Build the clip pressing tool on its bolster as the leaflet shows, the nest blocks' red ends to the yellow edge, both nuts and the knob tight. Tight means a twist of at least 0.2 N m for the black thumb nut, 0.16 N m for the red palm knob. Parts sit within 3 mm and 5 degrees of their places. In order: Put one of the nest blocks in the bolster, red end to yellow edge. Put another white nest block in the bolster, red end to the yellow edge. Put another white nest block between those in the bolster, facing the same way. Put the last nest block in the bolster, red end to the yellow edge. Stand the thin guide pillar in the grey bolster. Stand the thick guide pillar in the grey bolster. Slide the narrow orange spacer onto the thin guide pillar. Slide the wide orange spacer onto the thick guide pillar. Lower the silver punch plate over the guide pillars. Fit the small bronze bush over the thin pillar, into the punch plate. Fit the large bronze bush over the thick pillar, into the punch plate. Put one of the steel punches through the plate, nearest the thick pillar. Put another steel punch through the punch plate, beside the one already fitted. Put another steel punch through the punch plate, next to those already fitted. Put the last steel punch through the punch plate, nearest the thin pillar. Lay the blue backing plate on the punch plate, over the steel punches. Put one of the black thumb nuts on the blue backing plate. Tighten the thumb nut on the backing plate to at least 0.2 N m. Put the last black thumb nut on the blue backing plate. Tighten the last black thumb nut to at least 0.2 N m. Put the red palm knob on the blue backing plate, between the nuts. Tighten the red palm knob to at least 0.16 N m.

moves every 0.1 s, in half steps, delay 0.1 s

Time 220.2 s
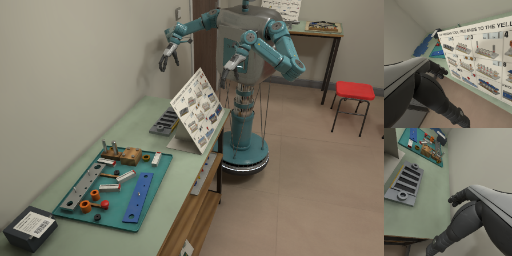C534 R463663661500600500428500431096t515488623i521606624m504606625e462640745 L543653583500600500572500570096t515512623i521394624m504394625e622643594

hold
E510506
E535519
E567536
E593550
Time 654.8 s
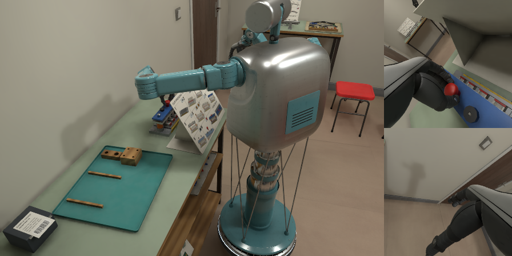C534 R562659669499600500450499586096t515488623i521606624m504606625e623663635 L461686597499600500431500428024t517472624i524432625m506433624e454621512

L501500502500614500500t500478493i499511497m500511496
L503500500500614500500t501479493m500510497
L503500500498614501500t500480494i499510498e525498610
L503500500498614501500t500481494i498508498m500509497
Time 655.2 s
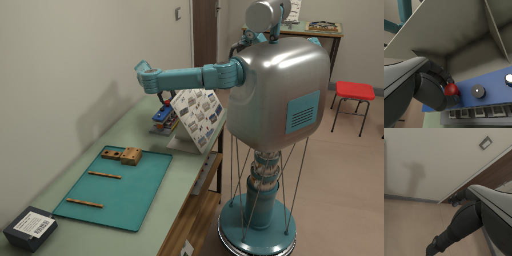C534 R562659669499600500450499586096t515488623i521606624m504606625e623663635 L461686597500600501400500502024t516472624i524433625m506433624e456625532

L502500499498614501500t500483495m500508497
L502500499498614504500t500485496i499507498m500506498e530490569
L500500500498614504500t500486496i499506498
L499500498498600501500t499487497i500505499m500505499
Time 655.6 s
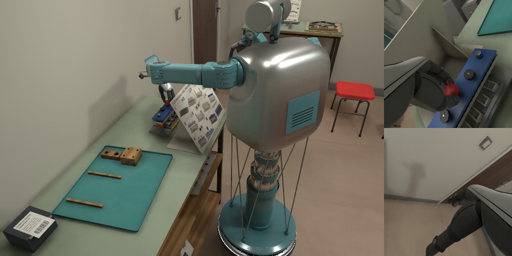C534 R562659669499600500450500586096t515488623i521606624m504606625e623663634 L461686597500600501434499576024t516472624i524433625m506433625e462624551

L499500498498558501500
Lt499488497
Lt499489497m500504498
Lt499490497i499504499
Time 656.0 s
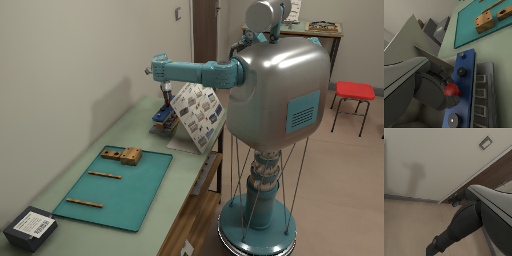C534 R562660669499600500450500586096t515488623i521606624m504606625e623663634 L461686597501600500465500594025t516473624i524433625m506433625e464622555

Lt499493498i499502499m500502499
L499500498500496503500t500498500i500501500m500501500
L499500498500482503500t500501500i500499500m500499500
L500500500500446500500i500498500m500498500e494502492
L500500500500416500500t500501500i500497500m500497500
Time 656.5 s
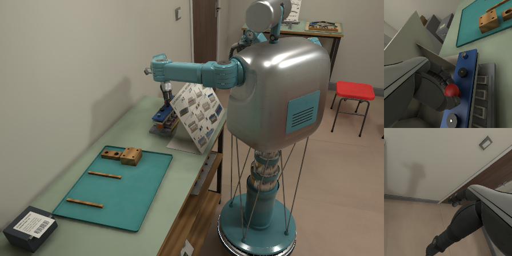C534 R562659669499600500450499586096t515488623i521606624m504606625e623663634 L461686597500600500455500589028t516475624i524432625m506433625e464623555

L497500500500404500500t501501500i500497500m500497500
L499500498500400500500t501503500i500497500m500497500
L499500498500400500500e471500432
L499500498500402500500t500503500m500498500
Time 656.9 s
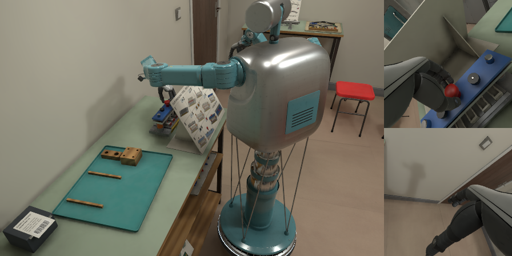C534 R562659669499600500449499586096t515488623i521606624m504606625e623663634 L461686597500600500408500539034t516477624i524429625m506429625e460625547

L499500498502402499500
L498500501502400499500t499501500
L498498501502400499500i500499500e485488403
L500500500501400502500
